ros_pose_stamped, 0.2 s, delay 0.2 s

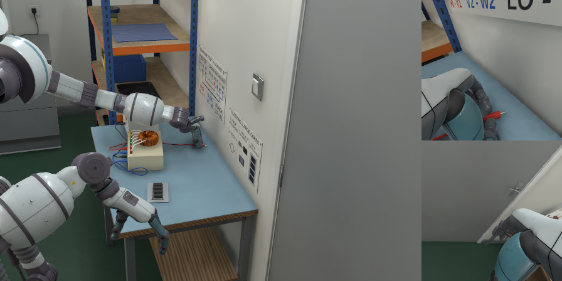R 631 -222 1103, 0 0 -100, 100 0 0, 119, tips 21 -14 152, 30 130 154, 6 130 154. L 525 857 799, 38 3 -93, 23 -97 6, 4, tips 24 -41 133, 27 -76 135, 8 -54 93. Base. Camera 1031 -1162 1974, -19 86 -48, 97 24 4
right_pose: {position: {x: 0.6308, y: -0.2220, z: 1.1032}, orientation: {x: -0.707, y: -0.707, z: -0.001, w: 0.001}}
right_gripper: {position: 0.1190}
right_thumb: {thumb_x: 0.0213, thumb_y: -0.0135, thumb_z: 0.1519}
right_index: {index_x: 0.0299, index_y: 0.1296, index_z: 0.1536}
right_middle: {middle_x: 0.0058, middle_y: 0.1302, middle_z: 0.1545}
left_pose: {position: {x: 0.5250, y: 0.8575, z: 0.7992}, orientation: {x: 0.974, y: 0.119, z: 0.192, w: 0.009}}
left_gripper: {position: 0.0038}
left_thumb: {thumb_x: 0.0244, thumb_y: -0.0406, thumb_z: 0.1334}
left_index: {index_x: 0.0266, index_y: -0.0756, index_z: 0.1350}
left_middle: {middle_x: 0.0085, middle_y: -0.0541, middle_z: 0.0928}
base: {forward: 0.0000, left: 0.0000, turn_left: 0.000}

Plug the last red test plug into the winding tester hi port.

right_pose: {position: {x: 0.6315, y: -0.2215, z: 1.1037}, orientation: {x: -0.707, y: -0.707, z: -0.001, w: 0.001}}
right_thumb: {thumb_x: 0.0213, thumb_y: -0.0134, thumb_z: 0.1520}
right_index: {index_x: 0.0300, index_y: 0.1295, index_z: 0.1536}
right_middle: {middle_x: 0.0057, middle_y: 0.1302, middle_z: 0.1545}
left_pose: {position: {x: 0.5263, y: 0.8554, z: 0.7941}, orientation: {x: 0.974, y: 0.120, z: 0.192, w: 0.014}}
left_gripper: {position: 0.0020}
left_thumb: {thumb_x: 0.0244, thumb_y: -0.0398, thumb_z: 0.1333}
left_index: {index_x: 0.0274, index_y: -0.0686, index_z: 0.1356}
left_middle: {middle_x: 0.0085, middle_y: -0.0541, middle_z: 0.0930}
base: {forward: 0.0000, left: -0.0001, turn_left: 0.000}
